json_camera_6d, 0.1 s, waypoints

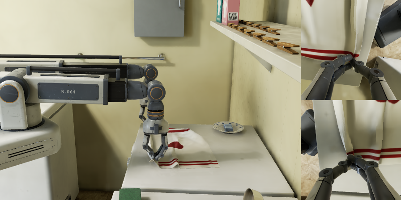R 20 202 1193, 1 96 29, 100 -2 6, 0, tips 0 -5 145, 12 0 147, -12 4 147. L -4 110 1506, -1 96 28, -100 1 -5, 0, tips 0 7 145, 12 -5 147, -12 -3 146. Camera 575, -1 -96 -28
{"right": {"position": [0.020, 0.202, 1.193], "rotation": [-0.062, -0.284, 0.957, 0.998, -0.023, 0.058], "gripper": 0.000, "thumb": [0.000, -0.005, 0.145], "index": [0.012, 0.000, 0.147], "middle": [-0.012, 0.004, 0.147]}, "left": {"position": [-0.004, 0.110, 1.506], "rotation": [0.051, 0.279, -0.959, -0.999, 0.008, -0.051], "gripper": 0.000, "thumb": [0.000, 0.007, 0.145], "index": [0.012, -0.005, 0.147], "middle": [-0.012, -0.003, 0.146]}}

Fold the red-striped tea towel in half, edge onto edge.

{"right": {"position": [0.020, 0.220, 1.197], "rotation": [-0.067, -0.287, 0.955, 0.998, -0.028, 0.062], "gripper": 0.000, "thumb": [0.000, -0.005, 0.144], "index": [0.012, 0.003, 0.146], "middle": [-0.012, 0.005, 0.145]}, "left": {"position": [-0.004, 0.127, 1.511], "rotation": [0.051, 0.279, -0.959, -0.999, 0.008, -0.051], "gripper": 0.000, "thumb": [0.000, 0.006, 0.144], "index": [0.012, -0.006, 0.146], "middle": [-0.012, -0.005, 0.146]}}
